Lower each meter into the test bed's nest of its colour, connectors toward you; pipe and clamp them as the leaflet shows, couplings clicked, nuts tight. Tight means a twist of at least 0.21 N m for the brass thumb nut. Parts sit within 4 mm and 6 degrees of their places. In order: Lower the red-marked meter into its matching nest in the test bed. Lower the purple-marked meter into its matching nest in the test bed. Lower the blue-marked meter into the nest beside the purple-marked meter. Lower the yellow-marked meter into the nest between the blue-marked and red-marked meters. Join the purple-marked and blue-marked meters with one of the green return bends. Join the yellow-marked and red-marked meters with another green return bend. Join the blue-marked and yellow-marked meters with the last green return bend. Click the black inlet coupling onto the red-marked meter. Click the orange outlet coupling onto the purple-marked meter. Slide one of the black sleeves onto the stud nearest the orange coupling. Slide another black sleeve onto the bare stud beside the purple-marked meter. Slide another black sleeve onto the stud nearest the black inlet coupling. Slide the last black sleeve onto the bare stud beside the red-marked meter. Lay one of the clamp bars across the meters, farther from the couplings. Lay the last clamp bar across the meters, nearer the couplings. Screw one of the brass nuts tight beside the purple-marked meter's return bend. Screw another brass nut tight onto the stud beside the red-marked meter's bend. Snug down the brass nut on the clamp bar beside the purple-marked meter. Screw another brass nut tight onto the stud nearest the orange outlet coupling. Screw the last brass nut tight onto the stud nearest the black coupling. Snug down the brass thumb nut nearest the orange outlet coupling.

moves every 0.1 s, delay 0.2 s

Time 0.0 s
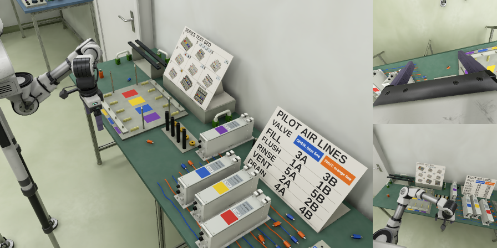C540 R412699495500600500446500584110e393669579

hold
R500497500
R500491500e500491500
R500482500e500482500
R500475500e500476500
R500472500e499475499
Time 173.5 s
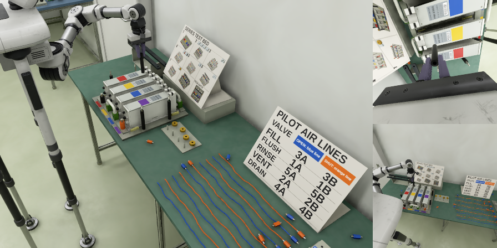C540 R440704638501600500416500446017e358666670

R479500542
R485504530
R492507517
R496508507
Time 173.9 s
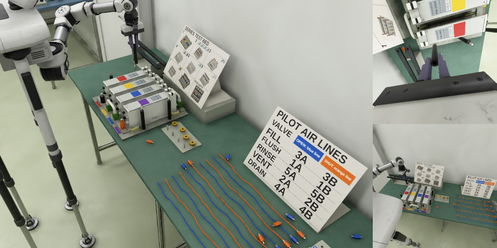C540 R430703659501600499416500446017e342666671

R499506501
hold
hold
hold
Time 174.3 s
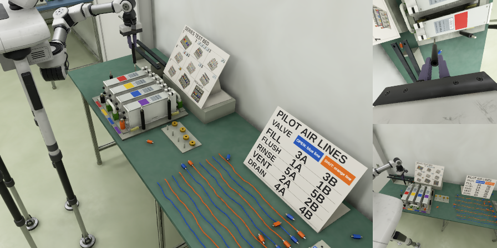C540 R427706663500600500416500446017e339669671

R501505501501500501500
R501510502502500502500
R501511502
R500509500
hold
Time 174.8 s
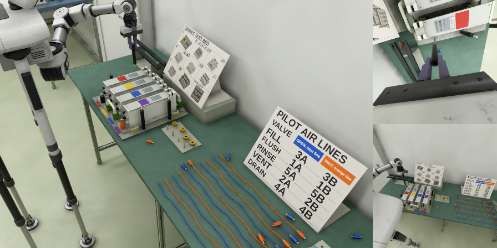C540 R428708664499600501416500446017e340669672

hold
hold
R500512500
R500525500
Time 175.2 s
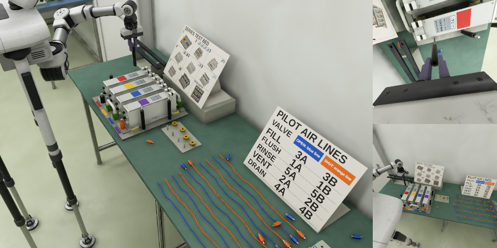C540 R428710664499600502416500446017e340670672

R500537500
R500542500
R500545500
R500544500
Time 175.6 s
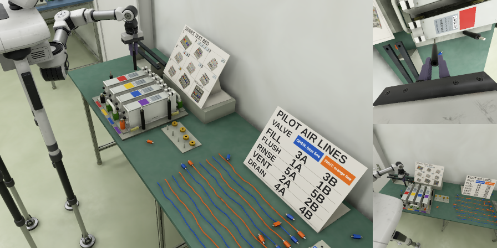C540 R428719664499600502416500446017e339674673

R500539500
R499532500
R499522500
R500514500
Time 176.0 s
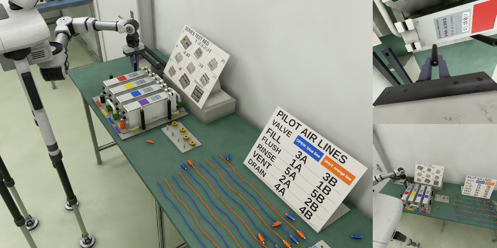C540 R428737664499600502416500446017e339682674

R500507500
hold
hold
R500500500
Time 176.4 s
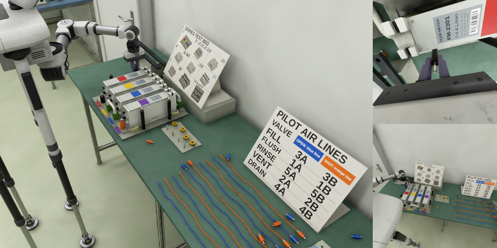C540 R427743664499600502416500446017e338686675

hold
hold
hold
R500500500500500500517
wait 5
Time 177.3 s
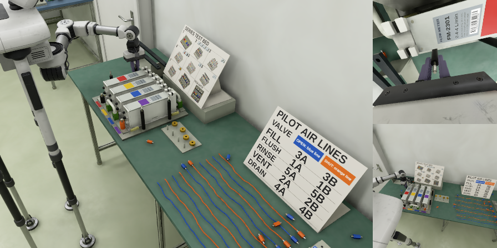C540 R427743664499600502416500446024e338686675

R500496500
R500487500
R500475501
R500466504
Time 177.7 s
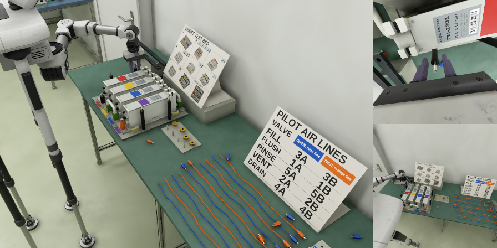C540 R428742664499600502416500446034e338685675

R500464513
R499470529
R498478544
R497483555499500500500
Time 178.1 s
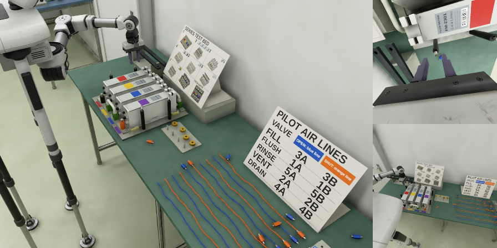C540 R427729667499600502416500446034e338679674

R497485560
R496486562
R496486562
R496486563
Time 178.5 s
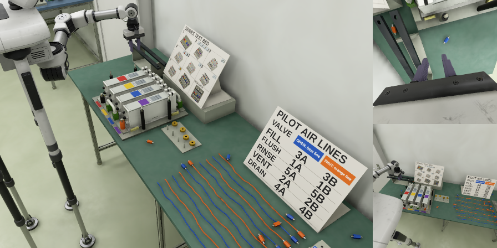C540 R426721690499600500416499446034e338677673

R497486562500500499500
R497487558
R497492551
R498502538
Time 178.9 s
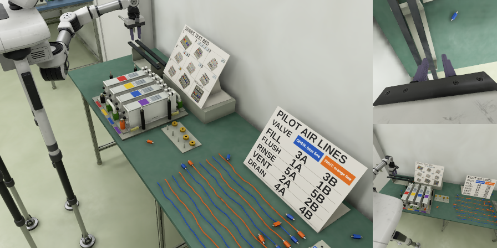C540 R425716715500600499416499446034e345675673

R499511524
R500514512
R501510505
R500505501
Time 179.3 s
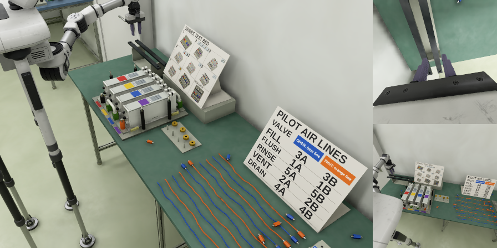C540 R424717729500600499416500446034e355676673

hold
hold
hold
R504508494500500500508
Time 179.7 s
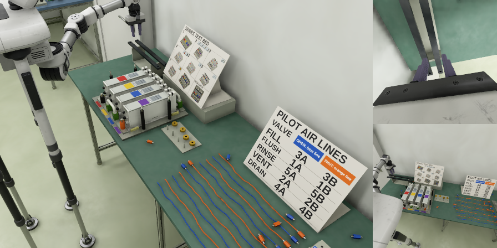C540 R424719729500600500416500446034e355677673

R509518487
R514530479
R517536475
R516536474
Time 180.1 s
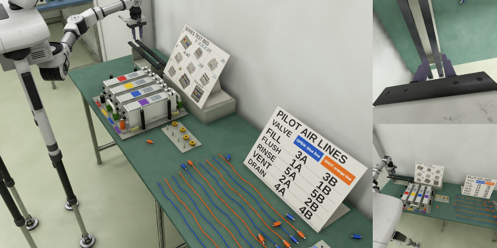C540 R426724726500600500416500446041e354679674

R514532478500501500500
R510528484
R507523490
R503518495
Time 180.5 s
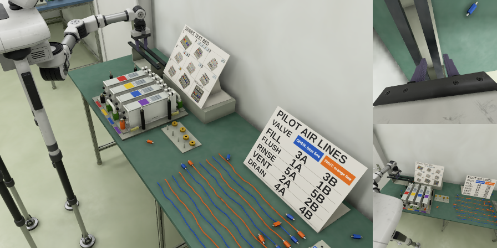C540 R432738716500600500415500447042e352685675

R501512498
R500506499
R500502500
hold
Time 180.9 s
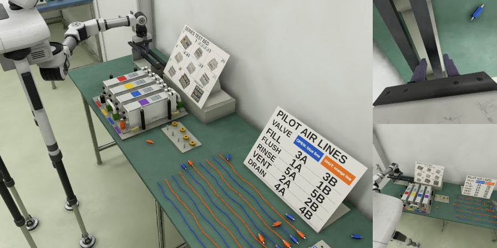C540 R434744714500600500415500447042e352689675

hold
R501500500500500500460
R500500500500500500460
R500500500500500500460
R500500500500500500462
hold
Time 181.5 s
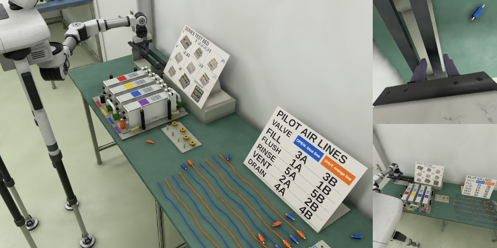C540 R434745714500600500415500447038e352689675

hold
R500498499
R500488498
R501476496
R503466485
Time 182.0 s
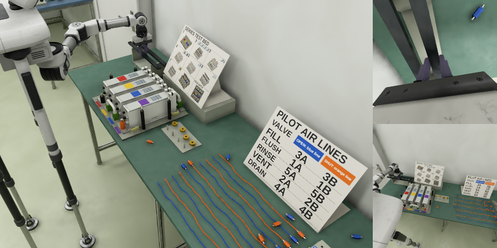C540 R434745714500600500415500447023e352689675

R507464471
R510472454
R512482443
R513489437e501498500
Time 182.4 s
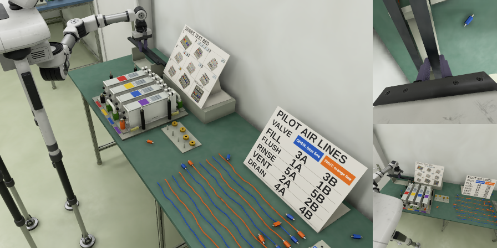C540 R435733708500600500415500447023e351683675

R514492436e503497499
R515494435e509497499
R514493435e512494498
R514493435499500500500e517492497
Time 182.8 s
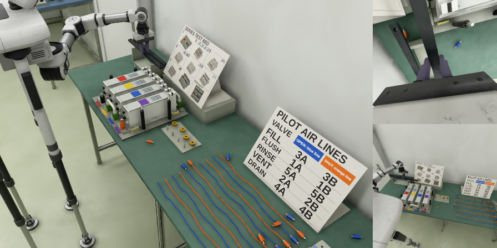C540 R440727684500600501415500447023e351680674

R514493435e521492496
R515493435
R514494435
R514494438
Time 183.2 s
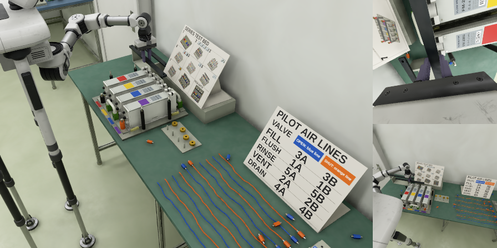C540 R446724657500600500416500446023e358677673

R513496442
R510503455
R506512470
R503514485
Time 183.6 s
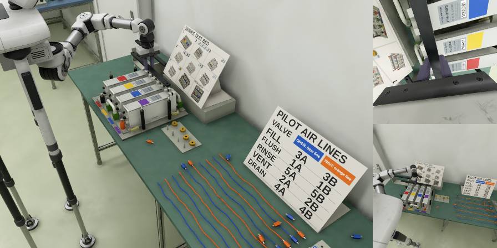C540 R452722632500600500416500446023e370674670

R501512494
R500506499
R500502500
hold
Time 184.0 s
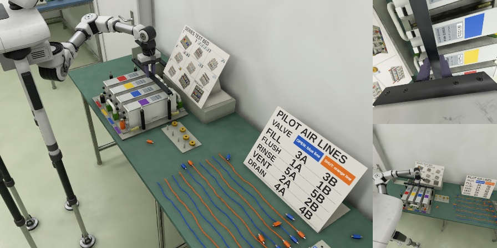C540 R453728623500600500415500447023e375675669

hold
R500505501
R500511501
R500513500
R500510500
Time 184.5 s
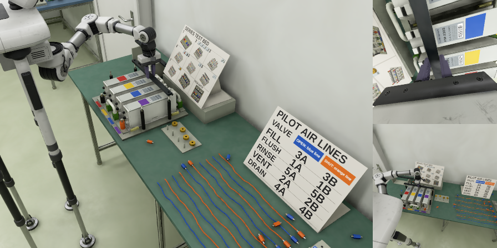C540 R453729623500600500415500447023e375676669

R500505500
hold
hold
R499507500
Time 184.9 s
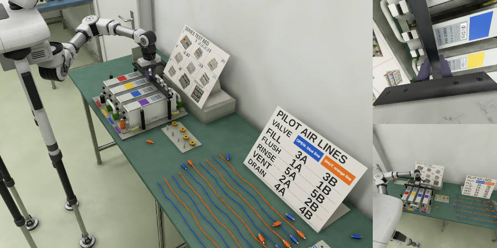C540 R453733623500600500415500447023e375678669

R499513500
R500515500
R501511500
R500506500
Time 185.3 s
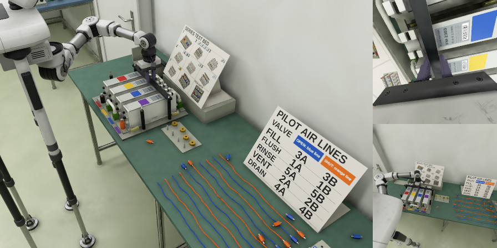C540 R453737623500600500415500447023e375679669

hold
hold
R500500500
hold
hold
hold
R500500500500500500515
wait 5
